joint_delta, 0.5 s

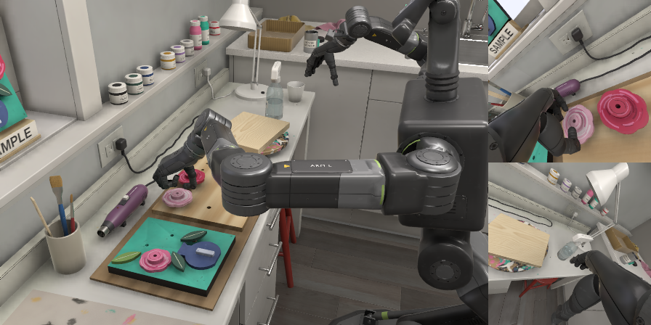R joints 94 95 -57 126 -105 92 -124, 390 -447 984, 0 1 -100, 88 -48 0, 96, tips 15 -12 123, 21 106 124, 4 106 125, -13 107 122, -28 104 102. L joints 98 23 -94 81 53 -78 81, 648 99 821, -1 0 -100, -96 -30 1, 20, tips 16 -22 107, 17 -72 107, 6 -43 74, -10 -40 66, -22 -39 59. Torso joints 181. Base. Camera 129 1005 1500, 30 -81 -50, -94 -34 1

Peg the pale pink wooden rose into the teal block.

L491500498498492506503510t499507500i499493500m500500500r500500500l500500500 B500500500
